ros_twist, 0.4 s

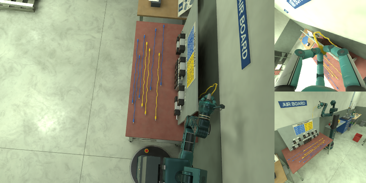R 184 476 866, 32 82 -48, 10 -53 -84, 7, tips 0 -8 150, 16 9 152, -8 4 148. Base. Camera -256 67 2122, 0 30 -95, 100 8 3

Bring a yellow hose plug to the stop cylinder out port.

twist: {linear: {x: -0.110, y: -0.067, z: 0.093}, angular: {x: 0.45, y: 0.29, z: 0.01}}
gripper: {position: 0.000}
thumb: {thumb_x: 0.000, thumb_y: 0.000, thumb_z: 0.000}
index: {index_x: 0.000, index_y: 0.000, index_z: 0.000}
middle: {middle_x: 0.000, middle_y: 0.000, middle_z: 0.000}
cmd_vel: {linear: {x: 0.000, y: 0.000}, angular: {z: 0.000}}
